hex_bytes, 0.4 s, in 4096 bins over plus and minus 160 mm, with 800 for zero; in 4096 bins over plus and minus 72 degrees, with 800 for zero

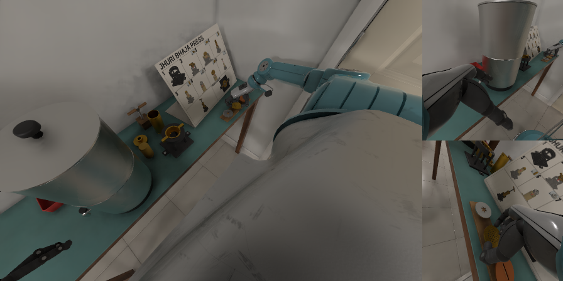R 130 554 554, 0 100 0, -100 0 2, 27, tips 17 18 107, 16 76 108, 6 44 68. L -308 418 -74, 58 75 33, 50 0 -87, 96, tips 15 12 123, 21 -106 124, 4 -106 125. Base. Camera 569, 0 85 53, 100 0 0

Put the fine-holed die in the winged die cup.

8008007D6800800800DFF800800800800800800800800800800800800800800800000800800800800800800800800800800800800
